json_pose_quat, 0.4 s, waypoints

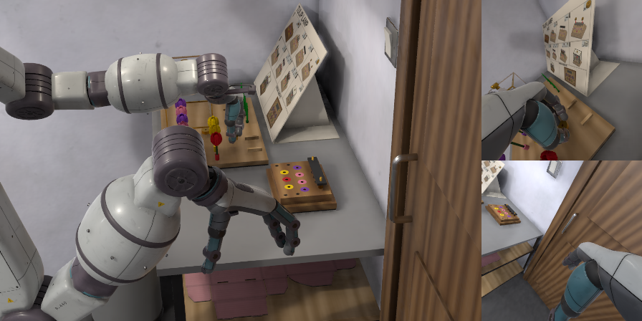R 468 -376 258, 0 0 -100, 100 0 0, 119, tips 21 -13 152, 30 130 154, 6 130 155. L 776 368 72, 2 0 -100, -57 -82 -1, 15, tips 22 -40 153, 34 -76 155, 9 -74 154. Base. Camera 8 -1395 1068, 36 80 -49, 90 -42 -3
{"right": {"position": [0.468, -0.376, 0.258], "rotation": [0.000, 0.707, 0.707, 0.000], "gripper": 0.119, "thumb": [0.021, -0.013, 0.152], "index": [0.030, 0.130, 0.154], "middle": [0.006, 0.130, 0.155]}, "left": {"position": [0.776, 0.368, 0.072], "rotation": [0.004, -0.955, 0.298, -0.008], "gripper": 0.015, "thumb": [0.022, -0.040, 0.153], "index": [0.034, -0.076, 0.155], "middle": [0.009, -0.074, 0.154]}, "base": [0.000, 0.000, 0.000]}

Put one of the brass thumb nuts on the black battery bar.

{"right": {"position": [0.468, -0.377, 0.257]}, "left": {"position": [0.816, 0.227, 0.131], "rotation": [0.001, -0.902, 0.432, -0.007], "gripper": 0.000, "thumb": [0.022, -0.046, 0.151], "index": [0.033, -0.073, 0.154], "middle": [0.009, -0.071, 0.153]}}
